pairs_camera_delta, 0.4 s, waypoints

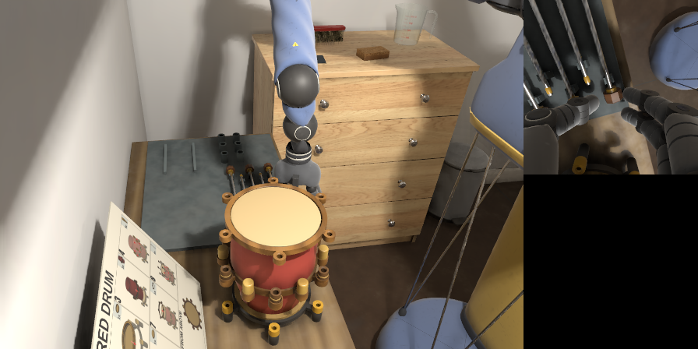R 85 106 1111, 0 81 58, 99 10 -14, 31, tips 0 -27 177, 15 26 178, -15 26 178. Base. Camera 782, 3 -81 -58

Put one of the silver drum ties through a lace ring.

position x=+0 y=+11 z=+10 rotation rx=-0.1 ry=+0.0 rz=+0.0 grip=+1 thumb thumb_x=+0 thumb_y=-1 thumb_z=+0 index index_x=+0 index_y=+0 index_z=+0 middle middle_x=+0 middle_y=+0 middle_z=+0 | base forward=+0 left=+0 turn_left=+0.0
